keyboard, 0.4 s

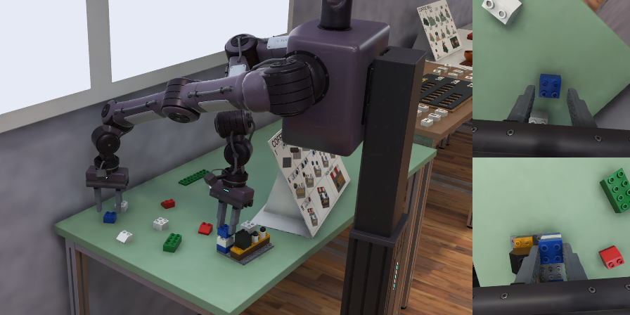R 5 841 1471, -12 98 -14, -76 0 66, 31. L -332 875 1620, 0 100 0, -100 0 7, 45. Base. Camera 917, 1 40 92, 100 -4 0

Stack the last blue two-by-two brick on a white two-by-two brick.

R> f3 w1 x30 L> f13 s1
